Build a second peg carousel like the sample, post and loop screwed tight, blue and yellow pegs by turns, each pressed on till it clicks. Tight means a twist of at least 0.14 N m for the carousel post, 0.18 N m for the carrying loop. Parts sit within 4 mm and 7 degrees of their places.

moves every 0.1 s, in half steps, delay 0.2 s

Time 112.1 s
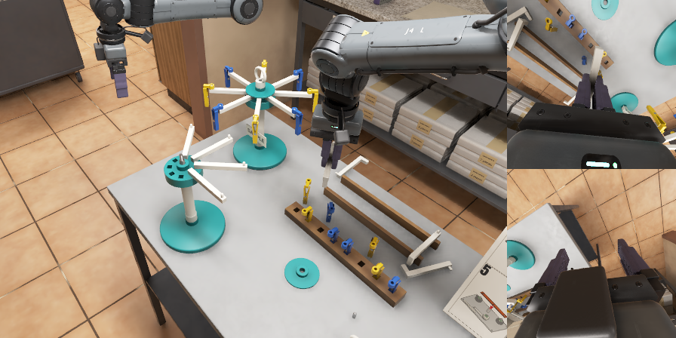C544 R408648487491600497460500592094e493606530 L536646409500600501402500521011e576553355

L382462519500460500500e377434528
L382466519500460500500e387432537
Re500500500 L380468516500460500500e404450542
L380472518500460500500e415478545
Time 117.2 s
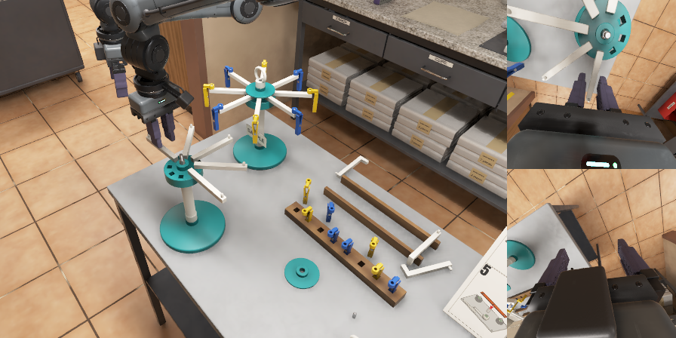C544 R408648487491600497460500592094e493606530 L454641421500600500430500428029e514542390

L615480472502482494500e567468424
L619492471500480492500e568484433
L621502472500480494500e574496437
L620510469502478494500
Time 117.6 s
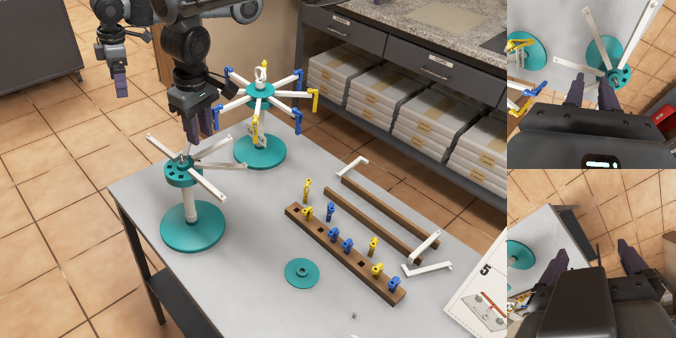C544 R408648487491600496460500592094e493607530 L479636415503600501441503420026e529537374

L620516469502478492500
L618522469500478492500
L616526468498476491500
L614530468498476491500
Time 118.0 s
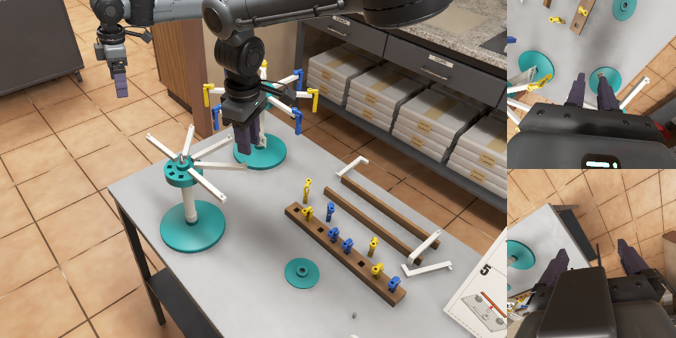C544 R408648487491600496460500592094e493606530 L502639409507600502453505412026e543538364

L614534470500476494500e590512471
L612540469500476494500e595516476
L610542468498476493500e597524483
L608546468498476493500e597520490
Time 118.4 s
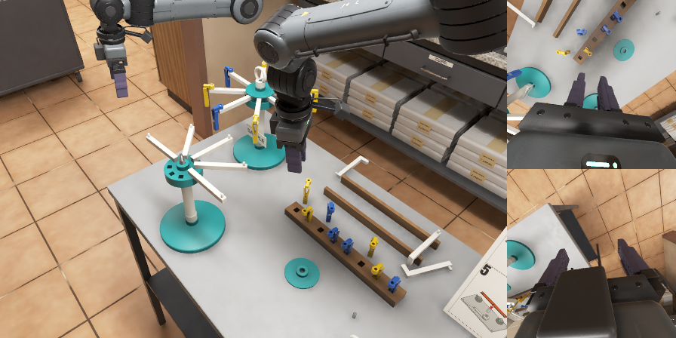C544 R408648487491600496460500592094e493607530 L527646402511599503470507405026e563542356

L608548468498476493500e593514497
L608550466498476493500e592506501
L604554467498478493500
L602556466498478493500
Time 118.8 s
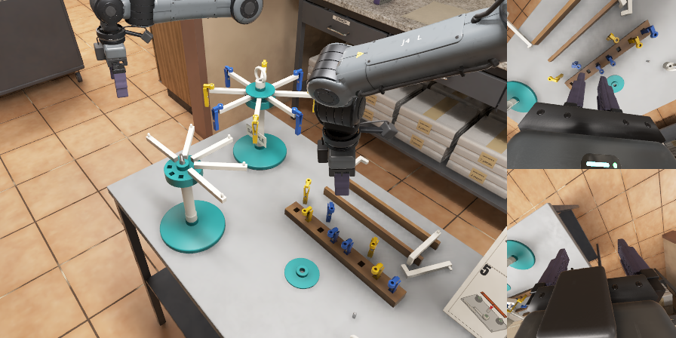C544 R408648487491600496460500592094e493607530 L554658395516599505491506401026e589546354

L600558466498478493500
L601558464498478493500
L599560463495480494500
L597562462495480494500e538506512
